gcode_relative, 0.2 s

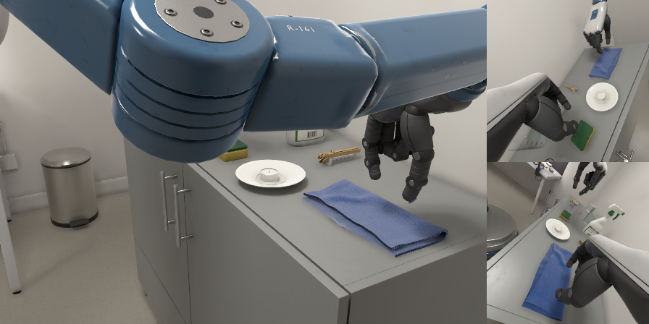R 691 -456 92, 1 4 -100, 7 100 4, 40, tips 21 24 177, 21 109 178, 9 62 105, -14 57 94, -30 55 85. L 584 -51 208, 1 0 -100, -85 52 0, 18, tips 21 -39 177, 22 -93 178, 9 -62 106, -14 -57 94, -30 -55 84. Camera 133 -970 412, 44 82 -37, 88 -47 0

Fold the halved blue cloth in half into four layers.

T1 G91 G1 X3.3 Y17.5 Z-14.9 A-0.9 B0.0 C3.7 S40.7
T2 G91 G1 X0.0 Y-0.1 Z0.0 A0.0 B0.0 C0.0 S18.0
